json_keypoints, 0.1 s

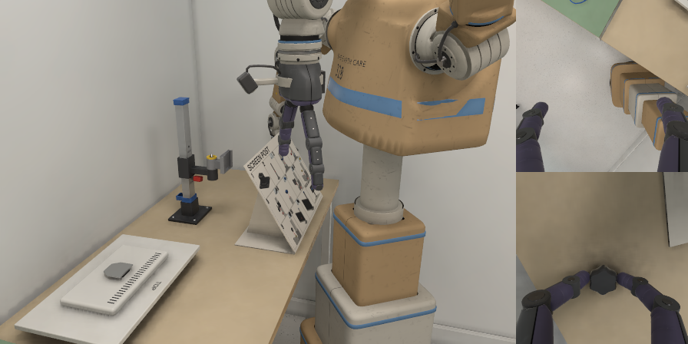R 78 -655 788, 1 0 -100, 78 62 1, 31, tips 0 -22 146, 0 25 147. L 350 347 1225, 0 0 -100, 0 -100 0, 126, tips 0 75 146, 0 -74 147. Base. Camera 558 925 1447, -23 -91 -36, -97 25 -3
{"right": {"points": [76.9, -655.7, 907.6, 57.8, -671.0, 787.4, 97.7, -639.5, 787.8], "thumb": [0.0, -22.5, 146.2], "index": [0.0, 25.0, 146.6]}, "left": {"points": [350.6, 346.6, 1345.5, 350.4, 273.5, 1225.5, 350.4, 419.6, 1225.5], "thumb": [0.0, 74.6, 146.0], "index": [0.0, -74.1, 146.5]}, "base": [0.0, 0.0, 0.000]}

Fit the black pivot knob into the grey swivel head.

{"right": {"points": [77.0, -655.6, 907.4, 65.3, -665.2, 787.3, 90.5, -645.3, 787.6], "thumb": [0.0, -2.5, 138.2], "index": [0.0, -6.0, 133.6]}, "left": {"points": [350.7, 346.7, 1345.4, 350.5, 273.5, 1225.6, 350.4, 419.6, 1225.3]}, "base": [-0.1, -0.2, 0.000]}
